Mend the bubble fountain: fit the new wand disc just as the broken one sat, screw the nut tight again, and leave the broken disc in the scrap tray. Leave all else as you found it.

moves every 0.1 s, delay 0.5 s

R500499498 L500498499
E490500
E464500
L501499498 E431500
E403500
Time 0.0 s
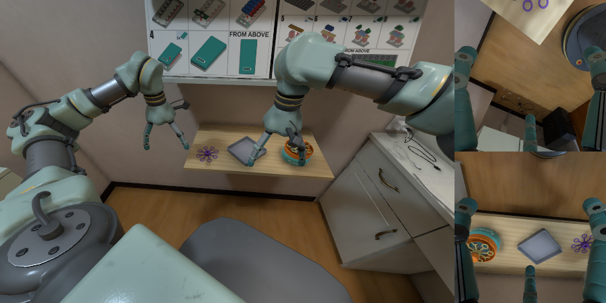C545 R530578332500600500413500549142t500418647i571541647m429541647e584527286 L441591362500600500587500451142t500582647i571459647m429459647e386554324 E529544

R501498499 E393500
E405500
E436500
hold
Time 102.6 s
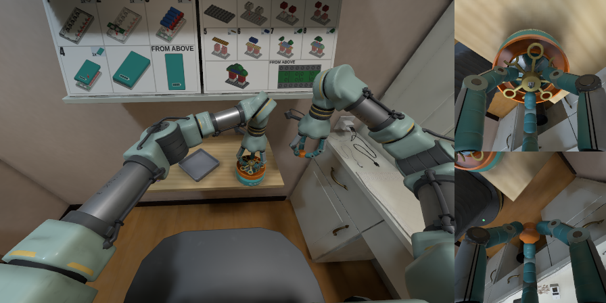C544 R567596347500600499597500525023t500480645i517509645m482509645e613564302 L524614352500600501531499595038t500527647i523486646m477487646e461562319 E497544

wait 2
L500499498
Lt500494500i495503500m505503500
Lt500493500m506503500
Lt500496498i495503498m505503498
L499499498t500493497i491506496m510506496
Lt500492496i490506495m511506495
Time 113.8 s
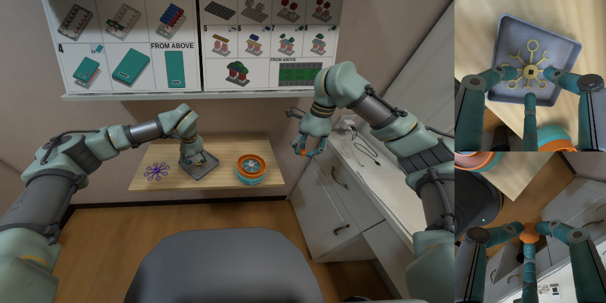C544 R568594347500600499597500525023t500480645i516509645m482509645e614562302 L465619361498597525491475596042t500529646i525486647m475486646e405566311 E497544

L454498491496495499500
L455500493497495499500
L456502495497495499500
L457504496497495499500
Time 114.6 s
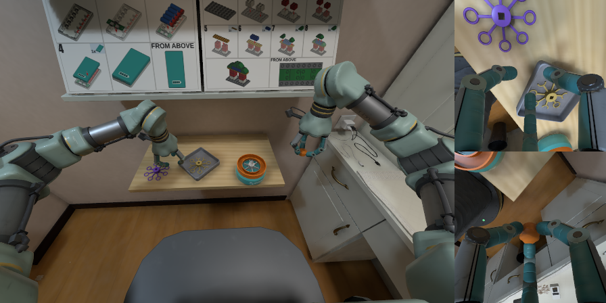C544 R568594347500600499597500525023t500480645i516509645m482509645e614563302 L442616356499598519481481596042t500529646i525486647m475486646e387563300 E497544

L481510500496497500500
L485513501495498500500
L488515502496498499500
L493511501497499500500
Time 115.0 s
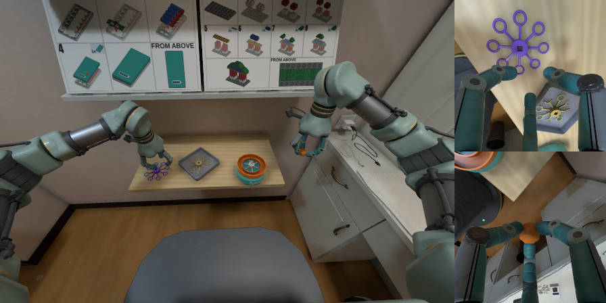C544 R568594347501600499597500525023t500480645i516509645m482509645e614563302 L429618355499599516476484596042t500529646i525486647m475486646e381564294 E497544

Rt499513494i483491491m518490490 L496506500
hold
hold
hold
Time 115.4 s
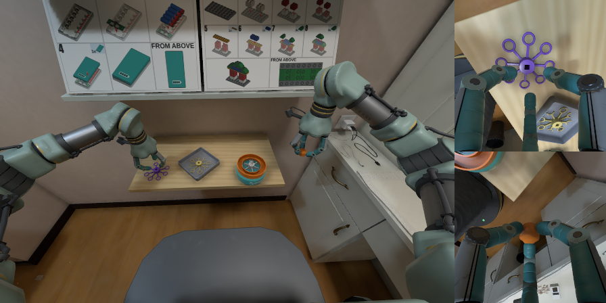C544 R568594347501600499597500525023t500480645i516509645m482509645e614563302 L422621355499599512472488595042t500529646i525486647m475486646e379564292 E497544

hold
hold
L501499499
L502499500
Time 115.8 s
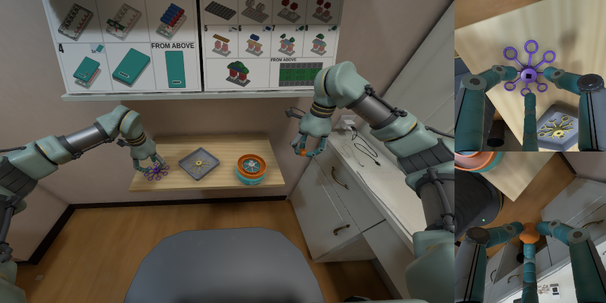C544 R568594347501600499597500525023t500480645i516509645m482509645e614563302 L420624356499600510471490595042t500529646i525486647m475486646e379565292 E497544

hold
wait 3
L500500499499500499500
L500501499498500499500i499501499
L500504499496499499500t500497499i494503498m504503499
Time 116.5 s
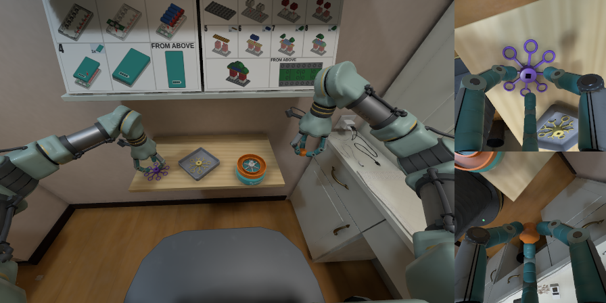C544 R568594347501600499597500525023t500480645i516509645m482509645e614563302 L421624356499600510472490595042t500529646i525486647m475486646e380566293 E497544

L501505499495499500500t500499501i499501500m501501501
L501506498495500500500t500498499i496502499m503502499
L502506498495500499500t500500501i502499501m499499501
Rt499513494i484489490 L501506498495500499500
L501505498i502499501
L501503499497500500500
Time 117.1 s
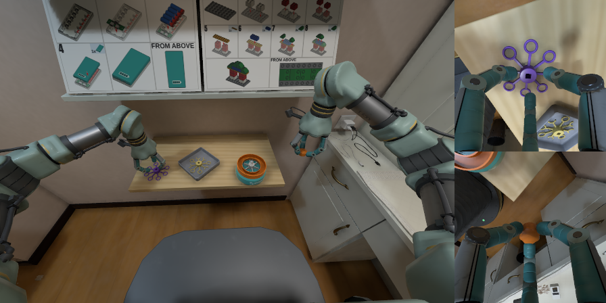C544 R568594347501600499597500525023t500480645i516509645m482509645e614563302 L421625356499600507471493595038t500528646i523487646m477487646e381566294 E497544

hold
hold
L500499499
hold
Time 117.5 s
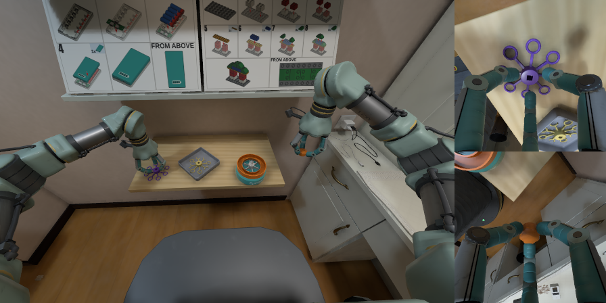C544 R568594347501600499597500525023t500480645i516509645m482509645e614563302 L421627356500600502471498596037t500527646i523487646m477487646e382566295 E497544

hold
L499499499
L498499500
L498500500
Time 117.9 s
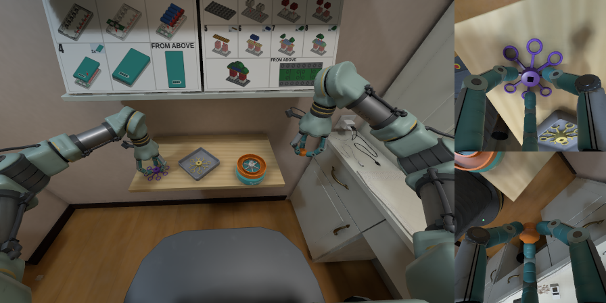C544 R568594347501600499597500525023t500480645i516509645m482509645e614563302 L422628355500600500471500596039t500527647i524487647m476486647e383567296 E497544

Rt499513494i483491491 L498500500
hold
L500500499
L500501499
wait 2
L500500499
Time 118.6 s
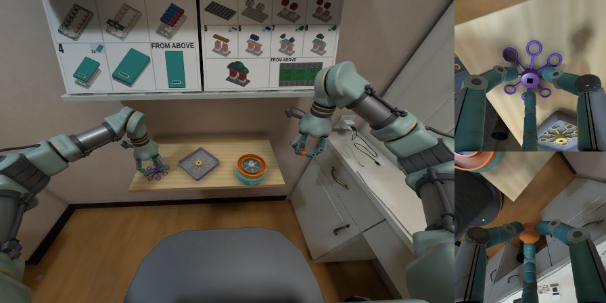C544 R568594347501600499597500525023t500480645i516509645m482509645e614563302 L421628356500600500471500596039t500527647i524487647m476486647e383567296 E497544

L500500499
L500501499
hold
hold
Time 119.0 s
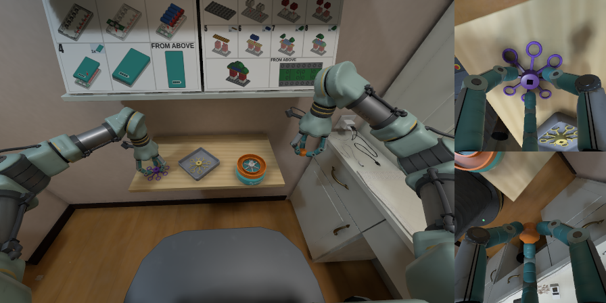C544 R568594347501600499597500525023t500480645i516509645m482509645e614563302 L421629356500600500471500596039t500527647i524487647m476486647e383567296 E497544

L500500499
hold
L500500499
L500501499
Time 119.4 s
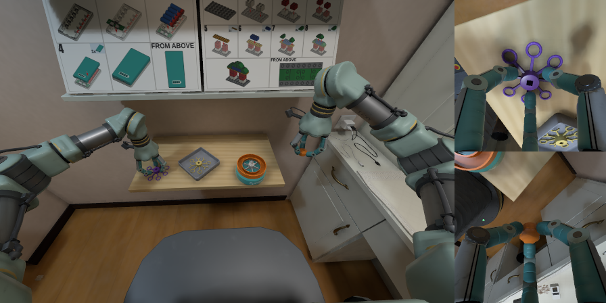C544 R568594347501600499597500525023t500480645i516509645m482509645e614563302 L421629356500600500471500596039t500527647i524487647m476486647e383567296 E497544

hold
L500499499
hold
hold
Lm500501500
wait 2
L500499498t500495500i495503500m505503500
L500500498t500488500i489506500m511506500
Lt500495498i494503498m506503498
Lt500491496i489507495m511506495
Lt500491495i486508492m513507492
Li487507493m512506494
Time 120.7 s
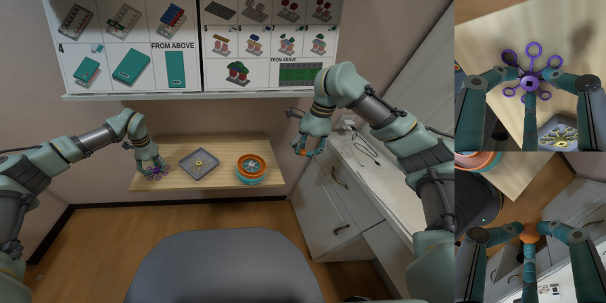C544 R568594347501600499597500525023t500480645i516509645m482509645e614563302 L421630356500600500471500596038t500527647i524487647m476487647e383567296 E497544

hold
Li488507494
L500498498
L500494493501500500500
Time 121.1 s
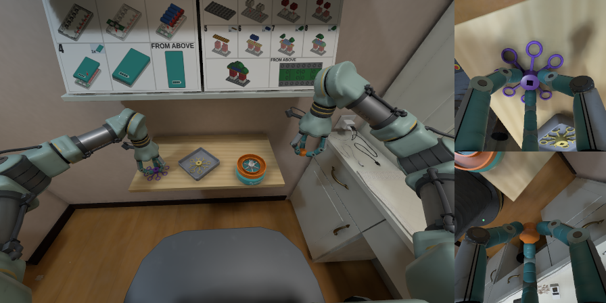C544 R568594347501600499597500525023t500480645i516509645m482509645e614563302 L421630356500600500471500596025t500520646i518490646m482490646e383568296 E497544

L501489488
L503484485502501500500
L506481484
L509478484501502500500
L513476484501503500500
L516475485501505501500
L518476486500505501500
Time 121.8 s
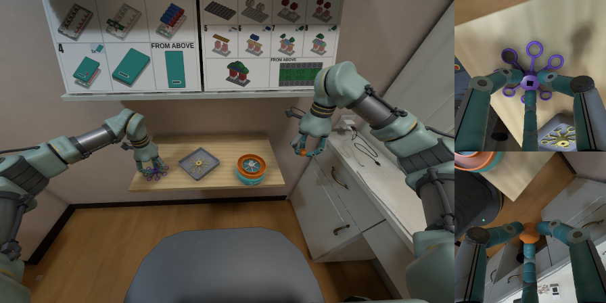C544 R568594347501600499597500525023t500480645i516509645m482509645e614562302 L421629354500600500471500596023t500519645i517490646m483491645e382567295 E497544

L521478488500506500500
Rt499513494i484489490 L524479491500506500500
L529481492500506500500
L533481494499507500500
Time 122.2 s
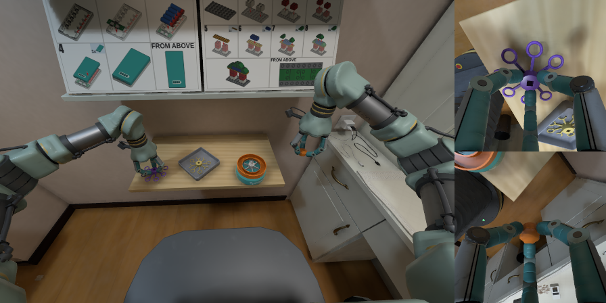C544 R568594347501600499597500525023t500480645i516509645m482509645e614563302 L423623350500600502473498596023t500519645i517490646m483491645e380564293 E497544

L537482495499507500500
L540481496499507500500
L542482498499508500500
L545482498499508500500
